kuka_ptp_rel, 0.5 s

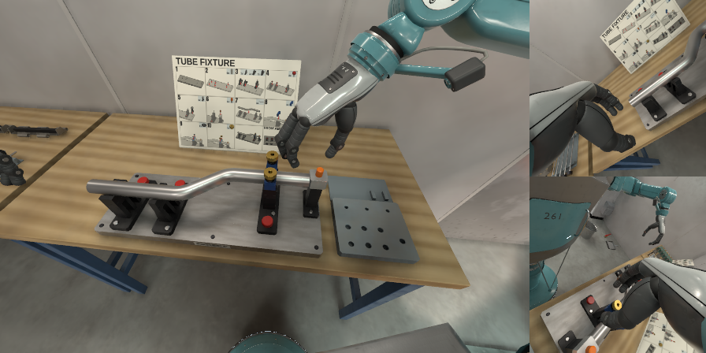R joints 122 54 -94 115 130 -66 -36, 385 -134 1114, 0 0 -100, -8 100 0, 50, tips 14 14 124, 21 79 125, 4 80 125. L joints 115 93 -81 131 88 -77 29, 399 361 1097, 0 0 -100, -98 18 0, 50, tips 15 -14 124, 24 -79 125, 6 -80 125. Torso joints 286. Base. Camera 154 -13 1339, 66 -11 -75, -17 -99 0

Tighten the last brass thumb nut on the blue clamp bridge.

END
